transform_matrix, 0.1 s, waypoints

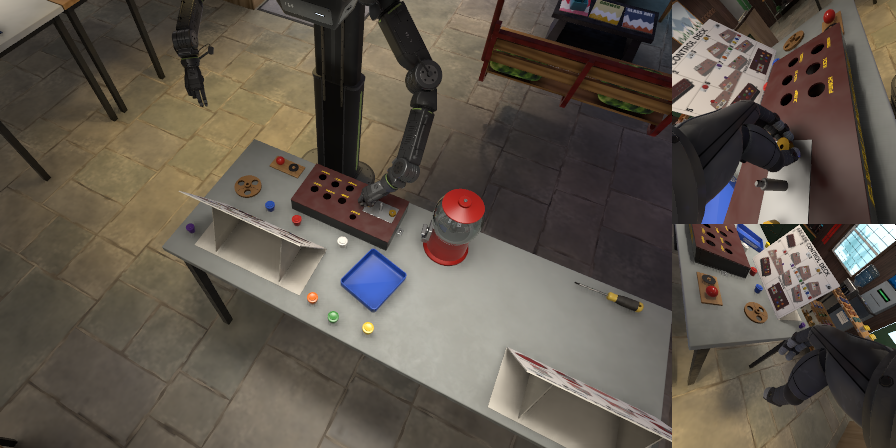R 395 -299 1013, 0 0 -100, 76 65 0, 50, tips 13 8 104, 20 71 106, 5 71 105, -8 34 56, -18 33 50. L 435 416 874, 1 -2 -100, -58 81 -2, 14, tips 17 -27 103, 20 -51 104, 5 -56 105, -9 -36 47, -18 -35 43. Base. Camera 1253 720 2090, -47 -25 -84, -47 88 0
right matrix: -0.646 0.763 -0.001 0.395 0.763 0.646 0.002 -0.299 0.002 0.000 -1.000 1.013; gripper: 0.050; thumb: 0.013 0.008 0.104; index: 0.020 0.071 0.106; middle: 0.005 0.071 0.105; ring: -0.008 0.034 0.056; little: -0.018 0.033 0.050
left matrix: -0.814 -0.581 0.008 0.435 -0.581 0.814 -0.017 0.416 0.004 -0.018 -1.000 0.874; gripper: 0.014; thumb: 0.017 -0.027 0.103; index: 0.020 -0.051 0.104; middle: 0.005 -0.056 0.105; ring: -0.009 -0.036 0.047; little: -0.018 -0.035 0.043
base: 0.000 0.000 0.000

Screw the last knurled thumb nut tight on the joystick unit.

right matrix: -0.646 0.763 -0.003 0.396 0.763 0.646 0.001 -0.298 0.003 -0.001 -1.000 1.012; thumb: 0.013 0.007 0.105; middle: 0.005 0.070 0.106
left matrix: -0.667 -0.745 0.017 0.439 -0.745 0.667 -0.009 0.419 -0.005 -0.019 -1.000 0.875; thumb: 0.017 -0.026 0.103; index: 0.020 -0.052 0.104; middle: 0.005 -0.057 0.105; ring: -0.009 -0.036 0.046
